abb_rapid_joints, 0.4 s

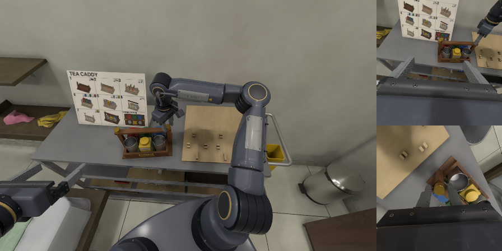R joints 27 59 76 92 111 -94 -151, 481 -115 154, 0 0 -100, -50 87 0, 35. L joints 27 -43 8 137 41 44 109, 319 213 322, 78 -33 -53, -39 -92 0, 110. Torso joints 522. Base. Camera 42 -30 691, 58 -25 -77, -39 -92 0
T_ROB_R: MoveAbsJ [26.5,58.6,76.3,92.3,111.2,-94.0,-150.9], vmax, fine, tool0;
T_ROB_R: g_MoveTo 35.5;
T_ROB_L: MoveAbsJ [26.6,-43.2,7.7,137.1,41.1,43.7,108.9], vmax, fine, tool0;
T_ROB_L: g_MoveTo 110.0;
Set_torso [522.4];
Set_base [0.0,0.0,0.0];

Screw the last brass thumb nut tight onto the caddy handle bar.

T_ROB_R: MoveAbsJ [26.4,58.7,76.3,92.0,111.3,-94.0,-151.4], vmax, fine, tool0;
T_ROB_R: g_MoveTo 20.5;
Set_base [0.1,-0.1,0.0];
